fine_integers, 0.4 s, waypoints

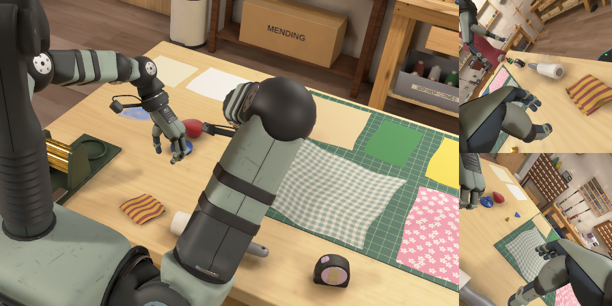R 545 -138 208, 0 0 -100, 100 0 0, 81, tips 13 -10 103, 18 89 104, 3 90 105, -11 90 102. L 593 99 105, 0 3 -100, 15 99 3, 34, tips 13 -16 104, 19 -63 105, 5 -63 105, -8 -33 56. Camera -358 -437 967, 73 29 -61, 43 -90 9
54457,-13797,20771,-22209,-22211,33,8060,1252,-1033,10330,1776,8897,10428,330,8961,10529,-1056,8988,10218,59327,9895,10490,-2377,-31281,-534,3413,1251,-1624,10423,1949,-6308,10521,539,-6284,10504,-834,-3336,5561

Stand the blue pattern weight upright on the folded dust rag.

54473,-13793,20760,-22203,-22204,14,8060,1251,-1032,10330,1776,8897,10428,329,8961,10529,-1056,8988,10219,63207,11591,10618,4529,-31205,479,3518,1257,-1564,10433,1947,-6312,10585,540,-6334,10601,-835,-3405,5595
